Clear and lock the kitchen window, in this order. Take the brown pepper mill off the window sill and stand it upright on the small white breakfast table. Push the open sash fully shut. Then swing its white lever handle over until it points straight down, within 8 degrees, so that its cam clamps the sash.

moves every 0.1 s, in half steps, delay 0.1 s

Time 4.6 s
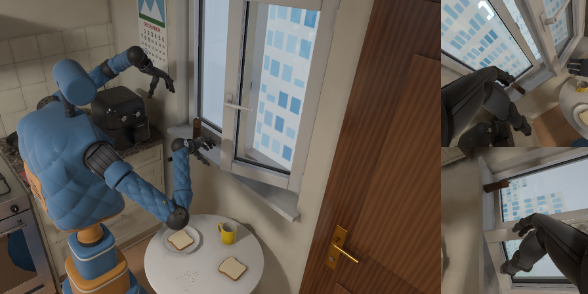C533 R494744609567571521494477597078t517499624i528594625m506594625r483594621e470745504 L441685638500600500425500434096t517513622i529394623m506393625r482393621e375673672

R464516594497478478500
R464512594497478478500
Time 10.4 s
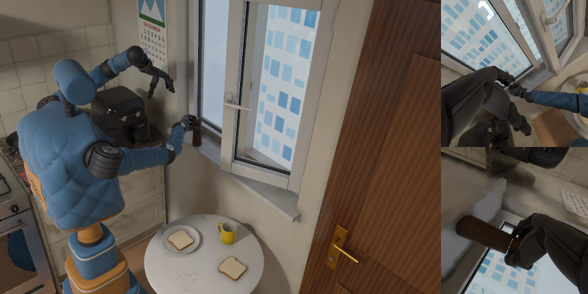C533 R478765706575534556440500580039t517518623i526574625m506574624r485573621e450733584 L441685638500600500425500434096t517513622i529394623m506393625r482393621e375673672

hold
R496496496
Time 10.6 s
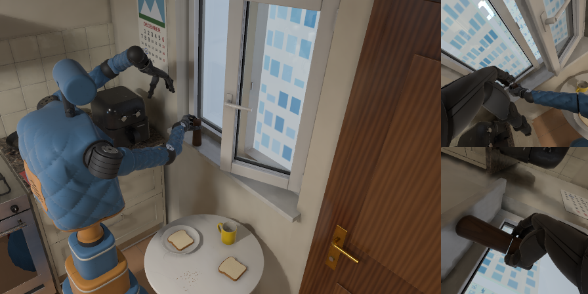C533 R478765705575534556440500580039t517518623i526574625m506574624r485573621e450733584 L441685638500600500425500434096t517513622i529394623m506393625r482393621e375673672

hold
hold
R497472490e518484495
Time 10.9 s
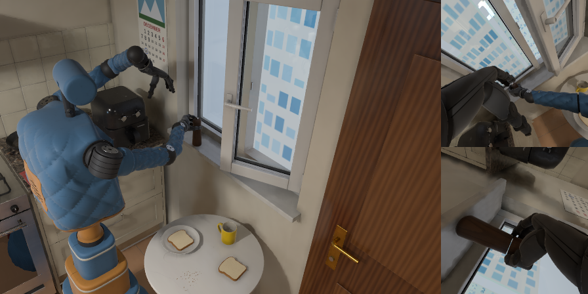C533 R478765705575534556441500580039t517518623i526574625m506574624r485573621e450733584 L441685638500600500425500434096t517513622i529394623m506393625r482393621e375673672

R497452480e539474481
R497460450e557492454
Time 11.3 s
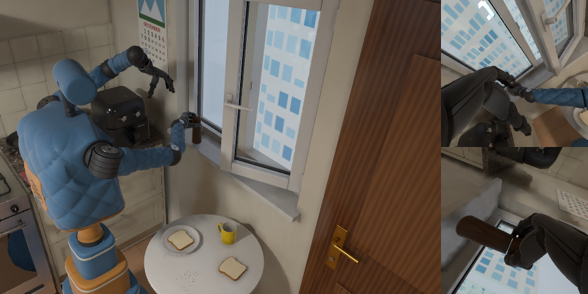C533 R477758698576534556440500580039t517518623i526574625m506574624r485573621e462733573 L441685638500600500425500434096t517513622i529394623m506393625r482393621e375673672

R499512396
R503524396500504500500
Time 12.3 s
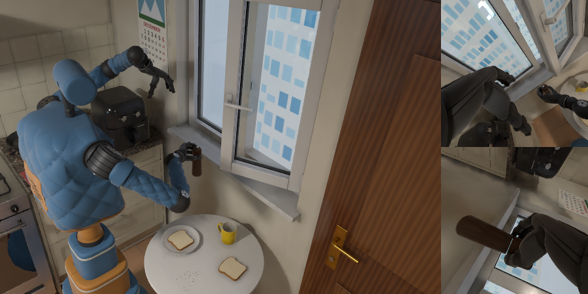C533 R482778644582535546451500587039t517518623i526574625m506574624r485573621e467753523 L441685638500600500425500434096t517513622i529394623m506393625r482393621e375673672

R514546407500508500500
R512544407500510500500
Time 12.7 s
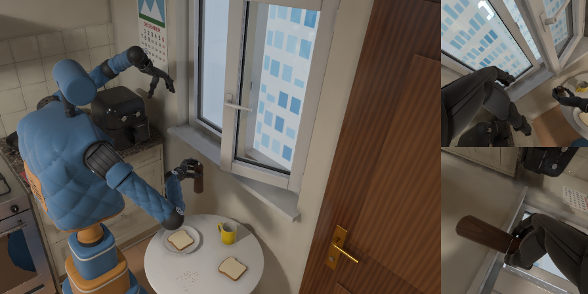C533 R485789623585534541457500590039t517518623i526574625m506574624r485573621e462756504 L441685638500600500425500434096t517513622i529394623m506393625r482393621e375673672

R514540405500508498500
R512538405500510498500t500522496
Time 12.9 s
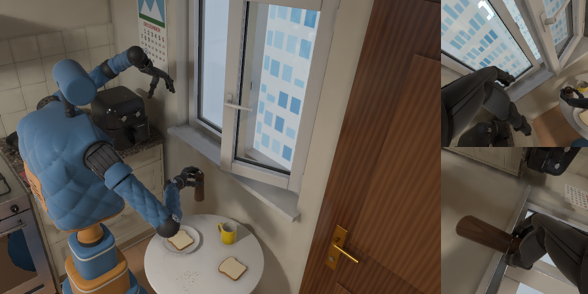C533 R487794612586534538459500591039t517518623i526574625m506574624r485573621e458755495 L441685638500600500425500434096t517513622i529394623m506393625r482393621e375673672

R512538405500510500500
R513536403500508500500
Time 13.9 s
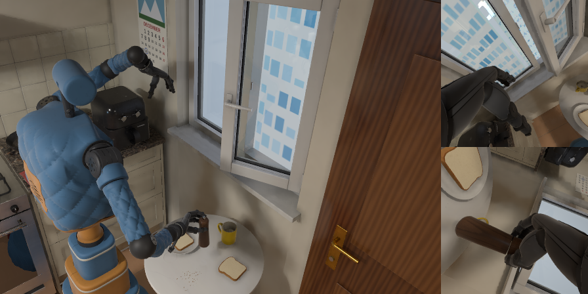C533 R494824565591534524475499597039t516518624i526573624m506574624r485573621e443754475 L441685637500600500425500434096t517513622i529394623m506393625r482393621e375673672

R496572494
R496554498
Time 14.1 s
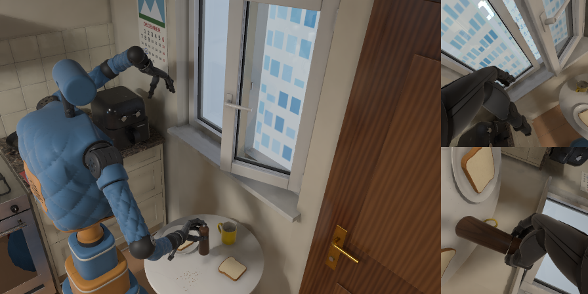C533 R494833563591534523476499597039t516518624i526573625m506574624r485573621e441759480 L441685638500600500425500434096t517513622i529394623m506393625r482393621e375673672

R496538500
R498518500
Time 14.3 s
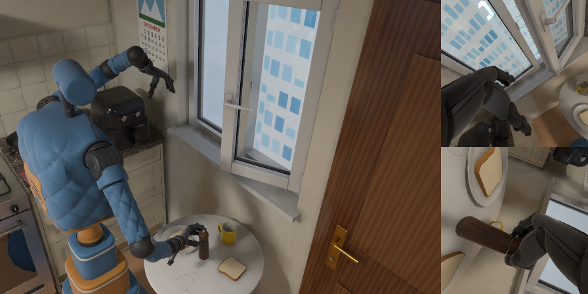C533 R494840563591534522476499597039t516518624i526574625m506574624r485573621e441761482 L441685638500600500425500434096t517513622i529394623m506393625r482393621e375673672

R498504500
hold
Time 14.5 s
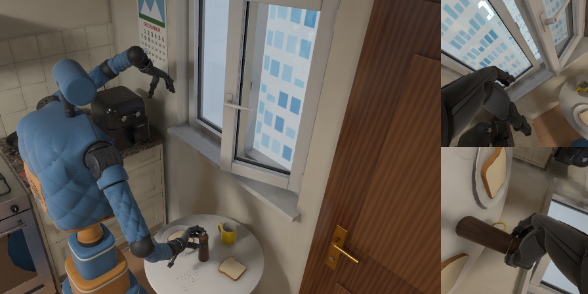C533 R494841563591534522476499597039t516518624i526574625m506574624r485573621e441762483 L441685638500600500425500434096t517513622i529394623m506393625r482393621e375673672

hold
hold
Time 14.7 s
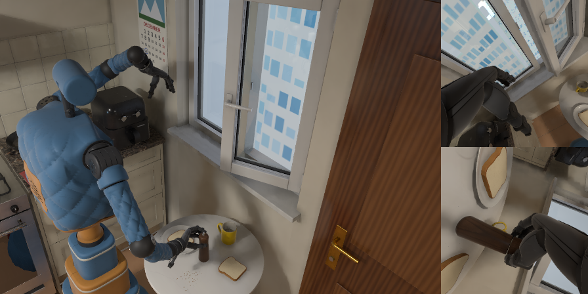C533 R494841563591534522476499597039t516518624i526574625m506574624r485573621e441762483 L441685638500600500425500434096t517513622i529394623m506393625r482393621e375673672

hold
R498496502
hold
R498496502
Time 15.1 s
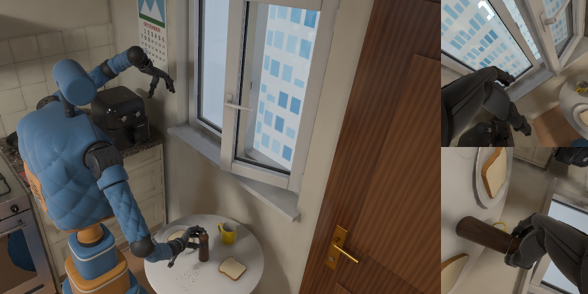C533 R494841563591534522476500597039t516518624i526574625m506574624r485573621e441762483 L441685638500600500425500434096t517513622i529394623m506393625r482393621e375673672

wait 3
R496500500
R496504500
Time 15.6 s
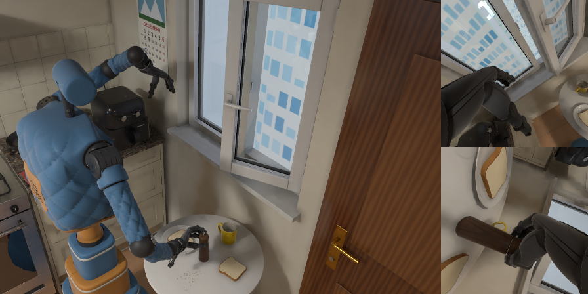C533 R494841563591534522476500597039t516518624i526574625m506574624r485573621e441762483 L441685637500600500425500434096t517513622i529394623m506393625r482393621e375673672

R498506502
R498504500
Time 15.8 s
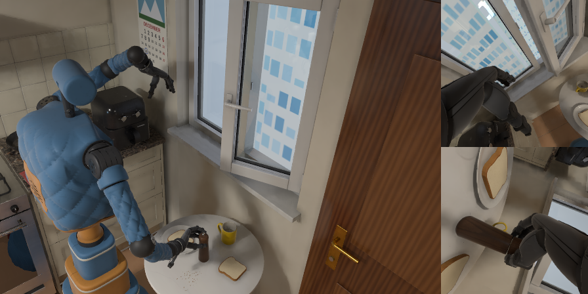C533 R494842563591534522476500597039t516518624i526574625m506574624r485573621e441763484 L441685637500600500425500434096t517513622i529394623m506393625r482393621e375673672

R498504500
R496508500
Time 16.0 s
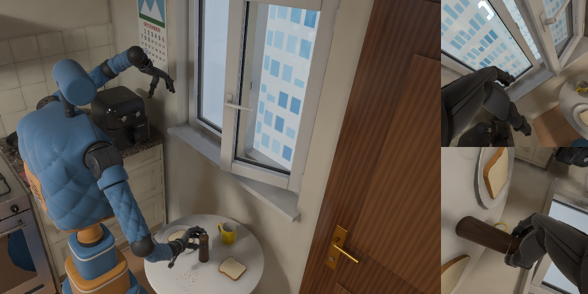C533 R495842564591534522476499597039t516518624i526574625m506574624r485573621e441763485 L441685638500600500425500434096t517513622i529394623m506393625r482393621e375673672

R496496500t503522495
hold
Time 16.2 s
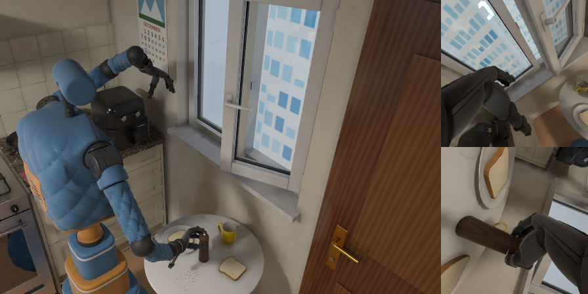C533 R495843564592534522477499597039t515518624i526573625m506574624r485573621e441763485 L441685638500600500425500434096t517513622i529394623m506393625r482393621e375673672

hold
hold
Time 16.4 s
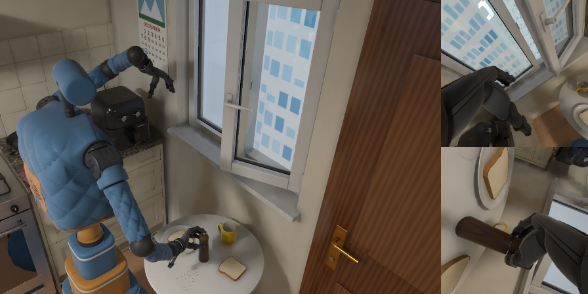C533 R494842564591534522476499597039t516518624i526573625m506574624r485573621e441763485 L441685637500600500425500434096t517513622i529394623m506393625r482393621e375673672

hold
hold
R496498498t503518497i499490498m500495499r500498500
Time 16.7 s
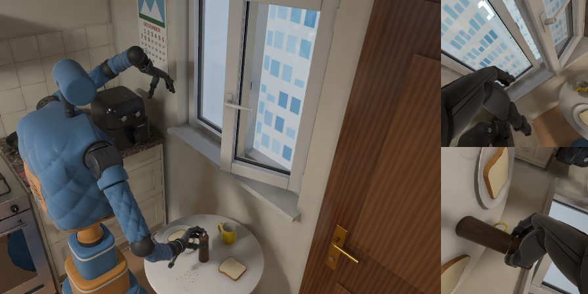C533 R494842563591534522476499597039t516518624i526574625m506574624r485573621e441763485 L441685638500600500425500434096t517513622i529394623m506393625r482393621e375673672

Rt501507499i500496499m500498499r500499500
Rt500499500i500501500m500501500r500501500
Rt500499500i500501500m500501500r500501500
Rt500499500i500502500m500502500r500502500
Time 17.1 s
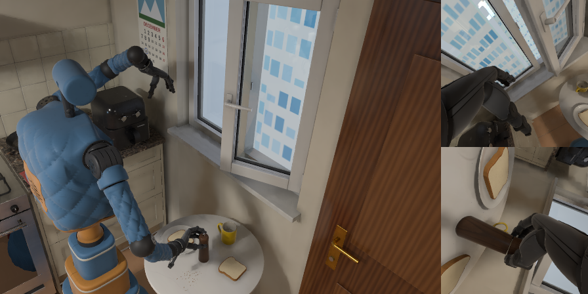C533 R494842563591534522476500597043t516516624i526576625m506576625r485575621e441763484 L441685638500600500425500434096t517513622i529394623m506393625r482393621e375673672

Rt500498500i500502500m500502500r500503500
Rt500495500i500505500m500505500r499506500
Rt500491500i501510500m500510500r499511500
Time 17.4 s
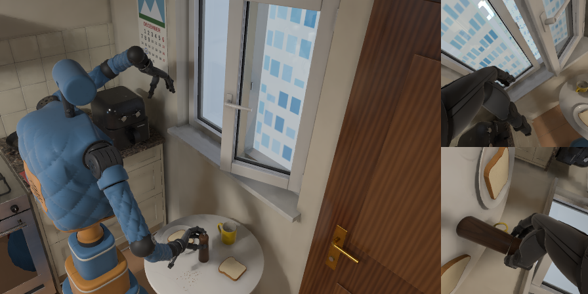C533 R494843563591534522476500597045t516515624i526577625m506577624r485576621e441763484 L441685638500600500425500434096t517513622i529394623m506393625r482393621e375673672

hold
Rt501496500
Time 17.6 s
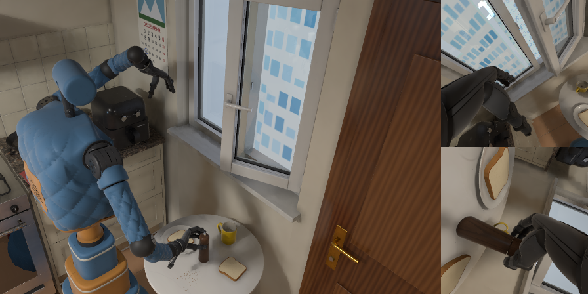C533 R494843563591534522476500597060t516508624i527585625m506584625r484585621e441763484 L441685637500600500425500434096t517513622i529394623m506393625r482393621e375673672

Ri500501500
hold
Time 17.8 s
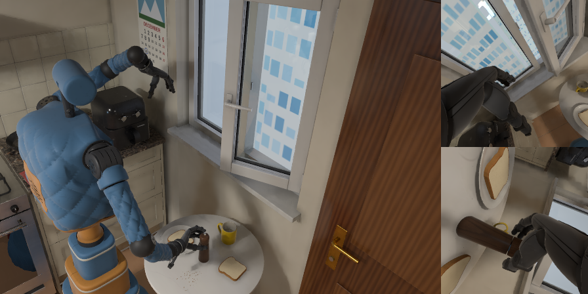C533 R494843563591534522476500597062t517507624i527586625m506586624r484586621e441763484 L441685637500600500425500434096t517513622i529394623m506393625r482393621e375673672

R496494500t500498500i500502500m500502500r500502500
R486478497t500492500i501508500m500508500r499508500
R474456494t500487500i501513500m500513500r499513500
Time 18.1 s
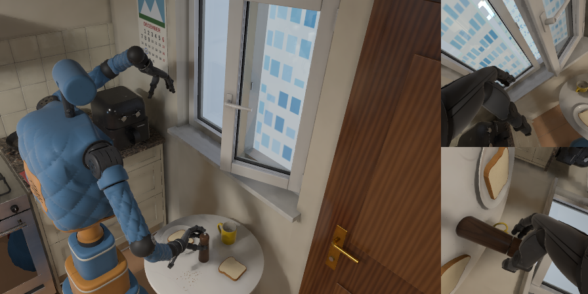C533 R493841563591534522477500597067t517505624i527588625m506589625r484589621e440762483 L441685638500600500425500434096t517513622i529394623m506393625r482393621e375673672

R462438491t500484499i501512500m500516500r499516500
R456424491t500487498i501510499m500514500r499510500
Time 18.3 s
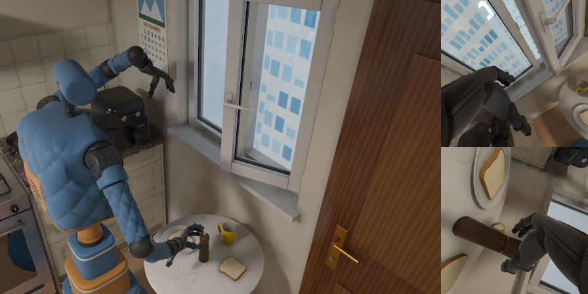C533 R491836562591534522477500597082t517497624i528596625m506596625r483596621e439758477 L441685638500600500425500434096t517513622i529394623m506393625r482393621e375673672

R458412497508500505500i501507499r499508500
R468402506517502509500i501505499
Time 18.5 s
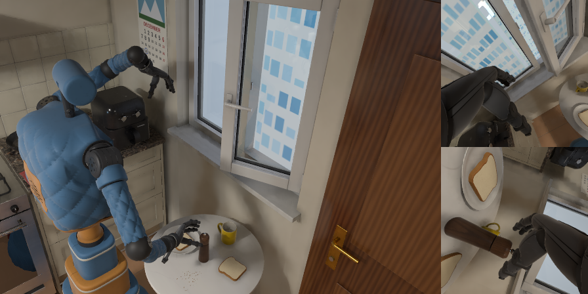C533 R486828561591535523476499597096t517489623i529602624m506605625r482604621e439753472 L441685637500600500425500434096t517513622i529394623m506393625r482393621e375673672

R489400521523504514500
R508400537527506516500
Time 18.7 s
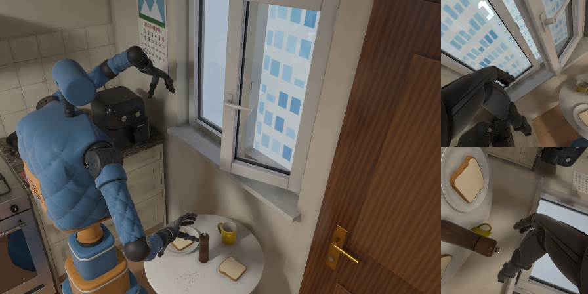C533 R483814564589538525478488597096t517488622i529606624m506607625r482607621e441748468 L441685637500600500425500434096t517513622i529394624m506393625r482393621e375673672

R519402545527506516500
R523404546527506516500
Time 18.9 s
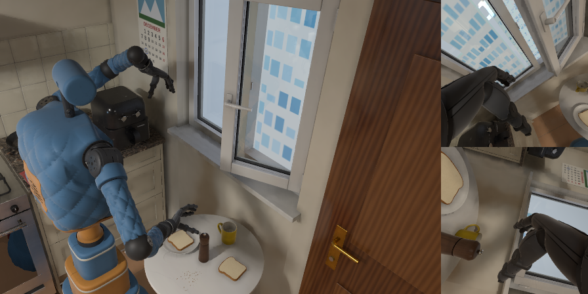C533 R485806567587541526481479596096t517487622i529606624m506607625r482607621e443745468 L441685638500600500425500434096t517513622i529394623m506393625r482393621e375673672

R525406546527504516500
R523406548527504516500
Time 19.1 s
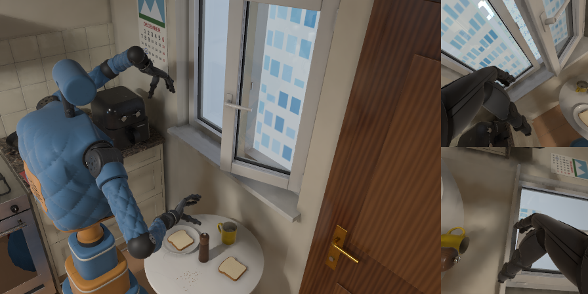C533 R488796572585544529485468594096t517487622i529606624m506607625r482607621e446743468 L441685638500600500425500434096t517513622i529394623m506393625r482393621e375673672

R523404548527506516500e527490514
R523406546527506516500
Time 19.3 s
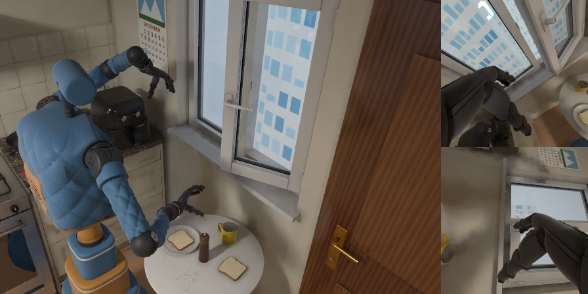C533 R491786578583546532489458590096t517487622i529606624m506607625r482607621e449742469 L441685637500600500425500434096t517513622i529394623m506393625r482393621e375673672

R523406546527504516500
R521406545527504516500
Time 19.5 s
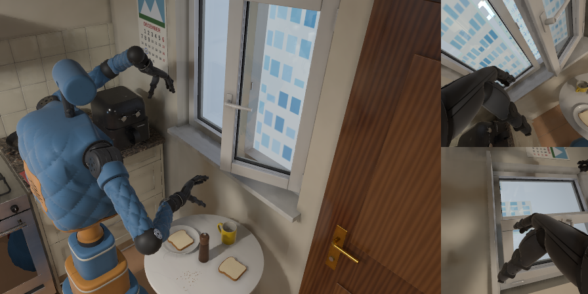C533 R494776583581548535494448585096t517487622i529606624m506607625r482607621e451742471 L441685638500600500425500434096t517513622i529394623m506393625r482393621e375673672

R521404545527504516500
R519404545527504516500e530502532
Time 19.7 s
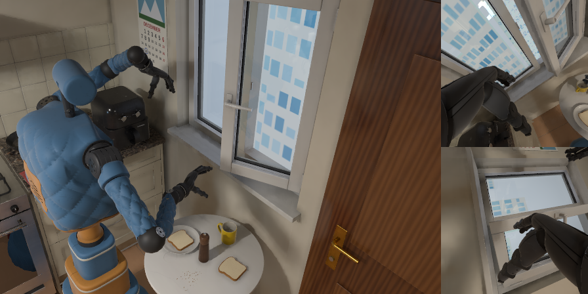C533 R496766588578549538499439580096t517487622i529606624m506607625r482607621e454742474 L441685638500600500425500434096t517513622i529394623m506393625r482393621e375673672

R517402543527504516500
R513402541527504516500
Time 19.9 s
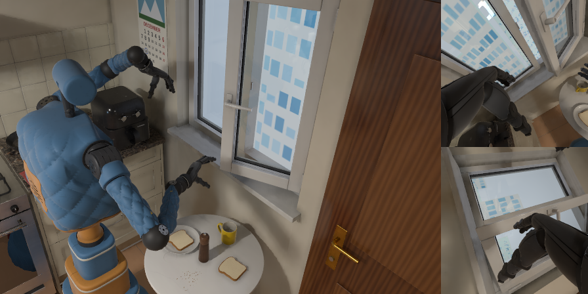C533 R499755593576550542504432573096t517487622i529606624m506607625r482607621e457742478 L441685638500600500425500434096t517513622i529394624m506393625r482393621e375673672

R511402539527506516500
R507400539527506516500
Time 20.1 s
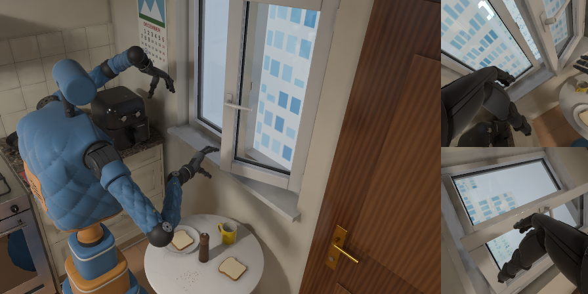C533 R501745598573550546511425565096t517487622i529606624m506607625r482607621e460744483 L441685638500600500425500434096t517513622i529394623m506393625r482393621e375673672

R500398534527504516500e531504552
R490396527527504516500
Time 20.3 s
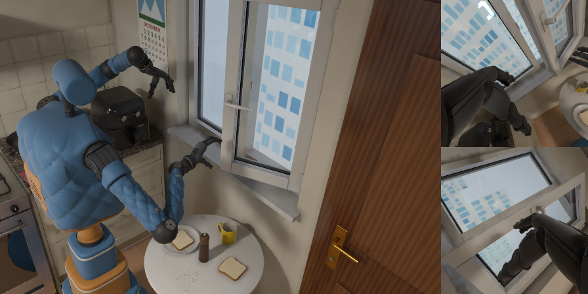C533 R502734602571550549517420557096t517487622i529606624m506607625r482607621e464744489 L441685638500600500425500434096t517513622i529394623m506393625r482393621e375673672

R479396519527504516500
R473398512525506516500
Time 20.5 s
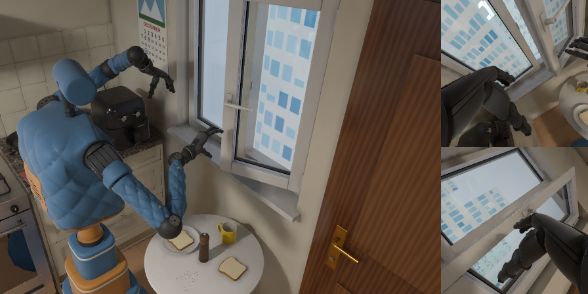C533 R500723605569549553523415548096t517487622i529606624m506607625r482607621e466745495 L441685638500600500425500434096t517513622i529394623m506393625r482393621e375673672

R475404508523504516500
R483414509521504513500e524494558
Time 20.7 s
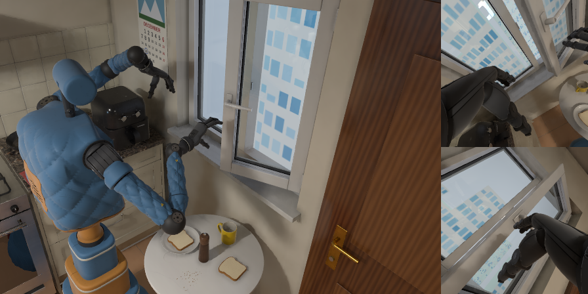C533 R498712607567548557530413539096t517487622i529606624m506607625r482607621e469745502 L441685637500600500425500434096t517513622i529394623m506393625r482393621e375673672

R493430508515504509500
R497446508510502505500
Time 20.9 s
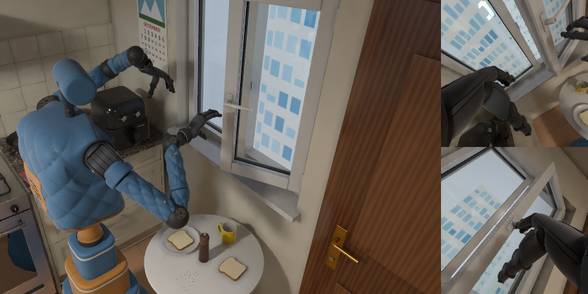C533 R497702608565547560535412531096t517487622i529606624m506607625r482607621e472744507 L441685638500600500425500434096t517513622i529394623m506393625r482393621e375673672

R498468504
R498486500502500500500
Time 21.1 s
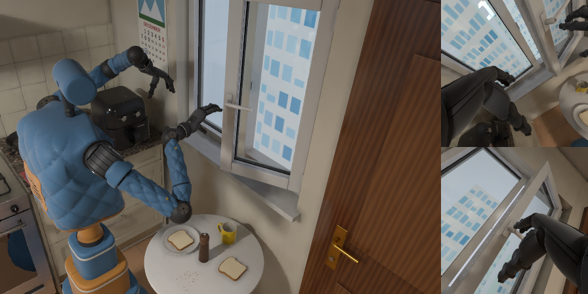C533 R497698608565547560536412530096t517487622i529606624m506607625r482607621e473743510 L441685638500600500425500434096t517513622i529394623m506393625r482393621e375673672

hold
hold
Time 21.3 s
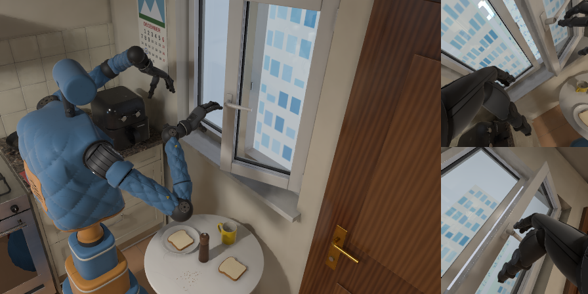C533 R497698608565546561536411529096t517487622i529606624m506607625r482607621e473743510 L441685638500600500425500434096t517513622i529394623m506393625r482393621e375673672

hold
hold
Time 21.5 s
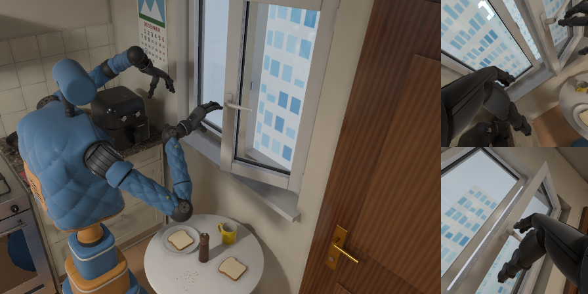C533 R497698608565546561536411529096t517487622i529606624m506607625r482607621e473743510 L441685638500600500425500434096t517513622i529394623m506393625r482393621e375673672

hold
R496498502
hold
R496498500
hold
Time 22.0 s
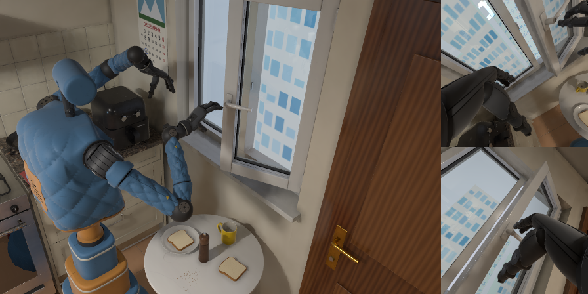C533 R497698609565546560536411529096t517487622i529606624m506607625r482607621e473743510 L441685638500600500425500434096t517513622i529394623m506393625r482393621e375673672

hold
Rt504502501i500502499
Rt531520502i501509496m500507499r500502499
